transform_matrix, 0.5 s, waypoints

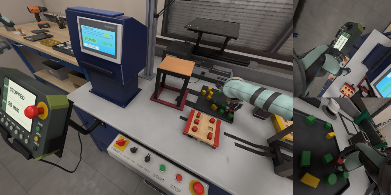R 503 -572 26, 0 0 -100, -6 -100 0, 17, tips 13 23 105, 20 54 105, 5 53 106. L 486 201 420, 52 -59 -62, 41 -46 79, 30, tips 13 -18 104, 20 -61 105, 6 -61 105. Base. Head -12 32. Camera 194 -19 495, 70 -17 -69, -20 -98 4
right matrix: 0.998 -0.056 0.001 0.503 -0.056 -0.998 -0.001 -0.572 0.001 0.001 -1.000 0.026; gripper: 0.017; thumb: 0.013 0.023 0.105; index: 0.020 0.054 0.105; middle: 0.005 0.053 0.106
left matrix: 0.750 0.411 0.519 0.486 0.662 -0.461 -0.591 0.201 -0.004 0.786 -0.618 0.420; gripper: 0.030; thumb: 0.013 -0.018 0.104; index: 0.020 -0.061 0.105; middle: 0.006 -0.061 0.105
base: 0.000 0.000 0.000
head: -0.201 0.551

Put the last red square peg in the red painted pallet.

right matrix: 0.998 -0.064 0.002 0.503 -0.064 -0.998 -0.002 -0.572 0.002 0.002 -1.000 0.061; gripper: 0.000; thumb: 0.014 0.037 0.100; index: 0.019 0.047 0.103; middle: 0.005 0.045 0.103
left matrix: 0.750 0.411 0.518 0.487 0.662 -0.461 -0.591 0.201 -0.004 0.786 -0.618 0.420; thumb: 0.013 -0.018 0.105
